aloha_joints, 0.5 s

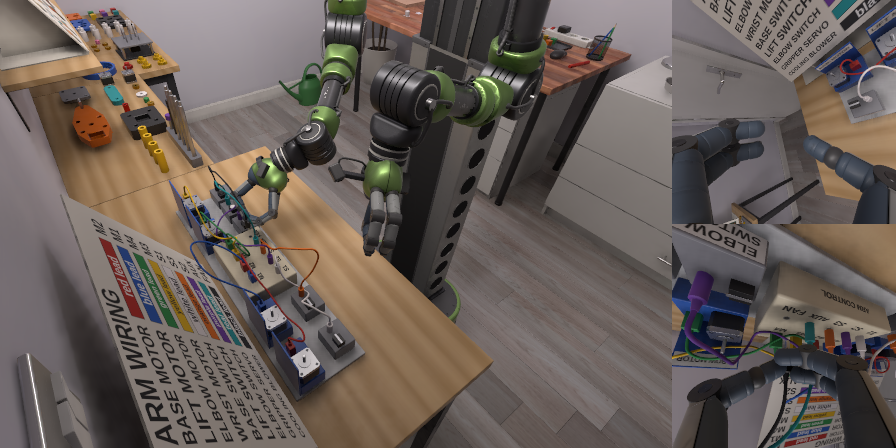R joints -42 -7 81 -71 -59 -27, 505 -9 899, 72 31 -62, -47 88 -11, 0, tips 0 -6 129, 12 0 128, -12 13 131. L joints 7 -17 129 -2 -97 45, 445 333 1067, 57 55 -61, -29 -56 -77, 37, tips 0 27 129, 12 -26 131, -12 -27 130. Torso joints 795. Base. Camera 721 608 1502, -43 -57 -70, -81 59 2
[0.117, -0.297, 2.248, -0.026, -1.691, 0.785, 0.29, 0.000, 0.027, 0.129, 0.012, -0.026, 0.131, -0.012, -0.027, 0.130, -0.731, -0.128, 1.419, -1.248, -1.035, -0.468, 0.00, 0.000, -0.006, 0.129, 0.012, 0.000, 0.128, -0.012, 0.013, 0.131, 0.795, 0.000, 0.000, 0.000]

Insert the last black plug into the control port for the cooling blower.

[0.117, -0.298, 2.248, -0.026, -1.691, 0.785, 0.29, 0.000, 0.027, 0.129, 0.012, -0.026, 0.130, -0.012, -0.027, 0.130, -0.731, -0.107, 1.330, -1.311, -1.011, -0.385, 0.00, 0.000, -0.002, 0.128, 0.012, 0.001, 0.128, -0.012, 0.000, 0.123, 0.795, 0.000, 0.000, 0.000]
